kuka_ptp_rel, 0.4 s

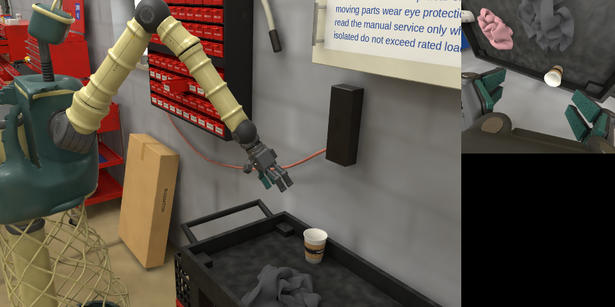R joints 153 21 -40 111 44 -2 -77, 606 -749 345, 38 -41 -83, 23 91 -34, 112. Torso joints 780. Camera -282 -1775 981, 52 78 -36, 83 -56 0

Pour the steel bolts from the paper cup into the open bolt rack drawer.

PTP_REL {A1 0.73, A2 16.48, A3 8.91, A4 -1.95, A5 -15.52, A6 11.55, A7 12.63}
SET_torso({t1 -1.0})
